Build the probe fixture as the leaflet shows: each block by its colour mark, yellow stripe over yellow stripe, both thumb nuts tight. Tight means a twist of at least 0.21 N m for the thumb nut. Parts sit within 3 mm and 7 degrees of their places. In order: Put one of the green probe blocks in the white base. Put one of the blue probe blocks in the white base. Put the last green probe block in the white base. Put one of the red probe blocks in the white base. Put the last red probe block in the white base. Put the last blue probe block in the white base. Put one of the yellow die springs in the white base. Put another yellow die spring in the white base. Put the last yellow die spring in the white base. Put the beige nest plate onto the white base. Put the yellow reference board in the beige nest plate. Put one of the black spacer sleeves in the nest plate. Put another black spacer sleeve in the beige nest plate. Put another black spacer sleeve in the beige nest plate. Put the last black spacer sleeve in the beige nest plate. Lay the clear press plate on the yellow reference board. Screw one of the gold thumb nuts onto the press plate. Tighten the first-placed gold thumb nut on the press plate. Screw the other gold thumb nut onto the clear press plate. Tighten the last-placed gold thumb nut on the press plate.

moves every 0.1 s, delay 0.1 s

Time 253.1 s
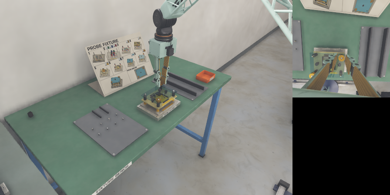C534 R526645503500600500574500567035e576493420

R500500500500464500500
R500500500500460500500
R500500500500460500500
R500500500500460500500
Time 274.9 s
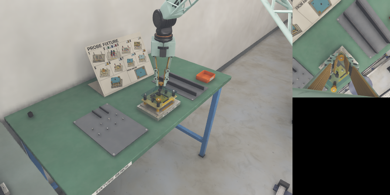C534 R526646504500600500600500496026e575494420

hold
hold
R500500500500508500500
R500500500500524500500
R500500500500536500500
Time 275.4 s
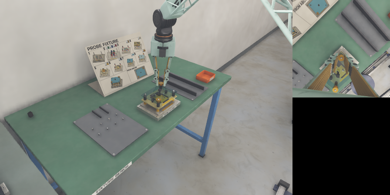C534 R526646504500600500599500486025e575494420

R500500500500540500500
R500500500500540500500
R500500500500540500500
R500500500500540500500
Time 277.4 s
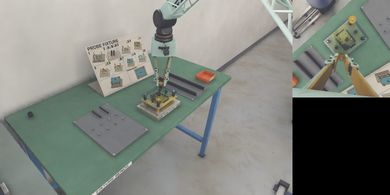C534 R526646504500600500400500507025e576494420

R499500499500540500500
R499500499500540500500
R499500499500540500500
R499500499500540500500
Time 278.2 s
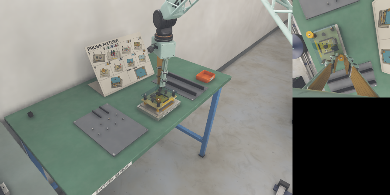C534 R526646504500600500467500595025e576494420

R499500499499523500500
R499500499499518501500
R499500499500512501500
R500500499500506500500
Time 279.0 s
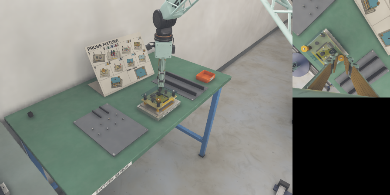C534 R526646504500600500501500600026e575494420

hold
hold
R500496501
R500487501500499500500
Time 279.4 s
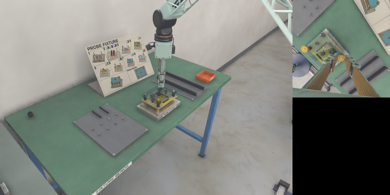C534 R526646503500600500501500600034e575493420

R501476499
R502467495
R505464491500500500540
R509464484500500500540
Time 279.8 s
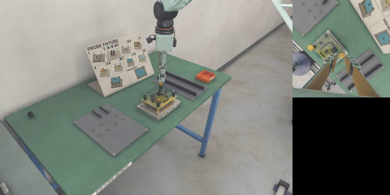C534 R526634502500600501501499600034e578488417

R512467480499500499540
R513472478499500499540
R511479480499500499531
R510483483
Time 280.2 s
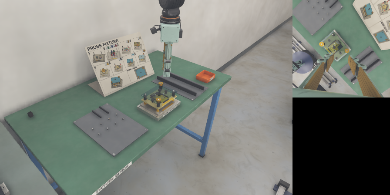C534 R532621494500600502501498600070e583476407

R507487488
R505492492
R503496495
R501498498
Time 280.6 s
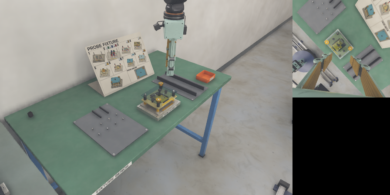C534 R534616489500600502501498600080e586470401

R500499500499500500500
hold
hold
hold
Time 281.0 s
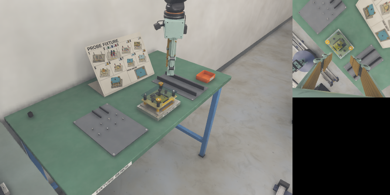C534 R535616489500600500501500600080e587470401

hold
hold
hold
hold
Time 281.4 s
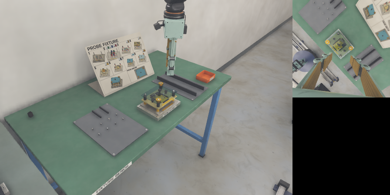C534 R535616489500600500501500600080e587470402

hold
hold
hold
hold
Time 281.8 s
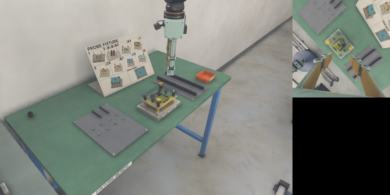C534 R535616489500600500501500600080e587470402

done
